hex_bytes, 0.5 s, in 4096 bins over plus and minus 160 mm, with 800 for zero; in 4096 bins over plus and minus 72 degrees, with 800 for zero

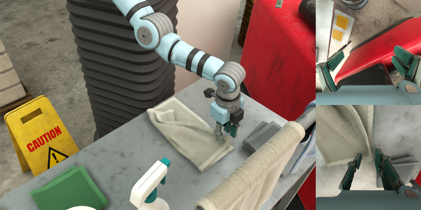R 199 665 550, 11 99 4, 81 -11 58, 36. L 451 451 1012, 0 100 0, 42 0 91, 120. Camera 714, -1 70 71, 100 1 0

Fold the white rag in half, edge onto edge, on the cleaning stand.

BD75ED610802816827AC8800800800800800800000
